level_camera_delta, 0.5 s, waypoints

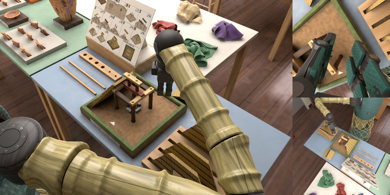R 70 639 670, 2 97 23, -10 23 -97, 30. Base. Camera 877, 0 72 70, 100 0 0

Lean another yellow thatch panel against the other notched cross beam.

R634538418478565508500 B500500500
